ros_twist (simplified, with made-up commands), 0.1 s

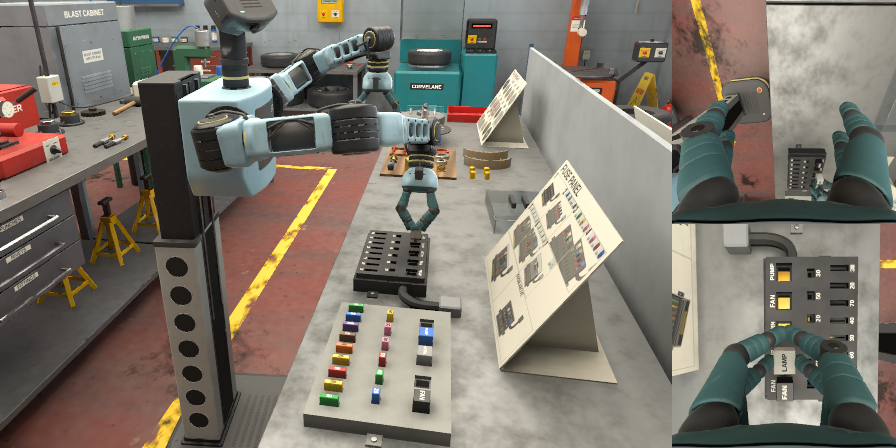R 483 -97 966, -5 -43 -90, -99 11 1, 0, tips 19 -3 130, 19 6 132, -19 18 130, -19 -17 131. L 381 311 1128, 0 0 -100, 99 -11 0, 112, tips 19 66 131, 19 -66 131, -19 -66 131, -19 66 131. Base. Camera 396 -1248 1473, -8 91 -40, 100 8 -1

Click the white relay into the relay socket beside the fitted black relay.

right_twist: {linear: {x: -0.002, y: -0.002, z: -0.034}, angular: {x: 0.00, y: 0.00, z: 0.00}}
right_gripper: {position: 0.000}
right_thumb: {thumb_x: 0.000, thumb_y: 0.000, thumb_z: 0.000}
right_index: {index_x: 0.000, index_y: 0.000, index_z: 0.000}
right_middle: {middle_x: 0.000, middle_y: 0.000, middle_z: 0.000}
right_ring: {ring_x: 0.000, ring_y: 0.000, ring_z: 0.000}
left_twist: {linear: {x: 0.000, y: 0.000, z: 0.000}, angular: {x: 0.00, y: 0.00, z: 0.00}}
left_gripper: {position: 0.112}
left_thumb: {thumb_x: 0.000, thumb_y: 0.000, thumb_z: 0.000}
left_index: {index_x: 0.000, index_y: 0.000, index_z: 0.000}
left_middle: {middle_x: 0.000, middle_y: 0.000, middle_z: 0.000}
left_ring: {ring_x: 0.000, ring_y: 0.000, ring_z: 0.000}
cmd_vel: {linear: {x: 0.000, y: 0.000}, angular: {z: 0.00}}
